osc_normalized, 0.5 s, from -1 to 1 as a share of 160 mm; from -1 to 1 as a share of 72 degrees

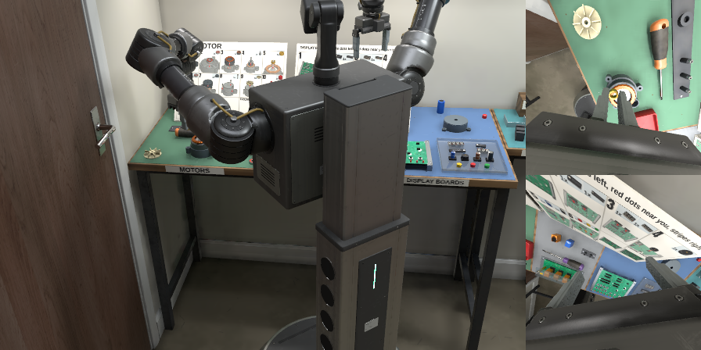R 441 -454 283, 0 0 -100, 0 -100 0, 110. L 607 167 112, 1 0 -100, 36 -93 0, 16. Base. Camera -1075 784 962, 76 -40 -51, -49 -87 -4

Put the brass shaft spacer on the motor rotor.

[0.000, 0.000, 0.000, 0.000, 0.000, 0.000, -1.00, -0.084, -0.201, 0.053, 0.001, -0.001, 0.010, 0.80, 0.000, 0.000, 0.000]
